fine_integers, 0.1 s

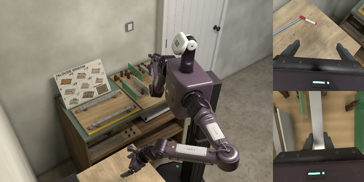R 25 -707 118, 11 -32 -94, -94 -33 0, 30. L 473 273 266, 56 -32 -77, -50 -87 0, 110. Base. Camera 605 1066 1425, -19 -75 -63, -97 26 -2
2467,-70737,11754,23758,-16818,4120,2951,47326,27308,26563,27000,-7230,9827,11000,0,0,0

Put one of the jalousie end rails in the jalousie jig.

2462,-70779,12611,23759,-16814,4158,38,47327,27300,26559,27005,-7237,9827,11000,6,18,4
